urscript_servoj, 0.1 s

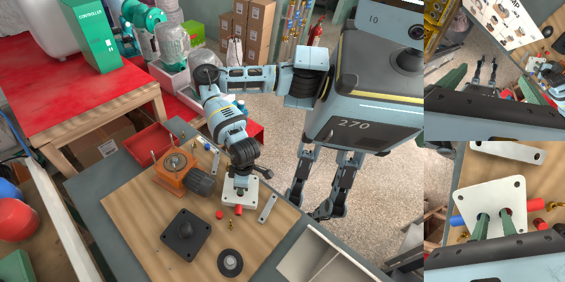R joints 110 83 -101 126 82 -79 -53, 357 -390 55, 0 1 -100, 99 11 0, 28. L joints 150 0 -81 59 121 -115 69, 432 -20 479, 0 0 -100, 0 -100 0, 110. Torso joints 447. Base. Camera 782 -348 772, -64 -22 -74, -28 96 -3
servoj([1.9120, 1.4463, -1.7681, 2.1994, 1.4352, -1.3812, -0.9164]) # right
rq_move(191) # right
servoj([2.6182, 0.0049, -1.4173, 1.0282, 2.1128, -2.0076, 1.2017]) # left
rq_move(0) # left
set_torso([0.447])
set_base([0.000, 0.000, 0.0000])

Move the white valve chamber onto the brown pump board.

servoj([1.8896, 1.4392, -1.7752, 2.1912, 1.4167, -1.3590, -0.9312]) # right
rq_move(255) # right
servoj([2.6174, 0.0065, -1.4172, 1.0305, 2.1132, -2.0070, 1.2025]) # left
set_base([0.000, 0.000, -0.0001])
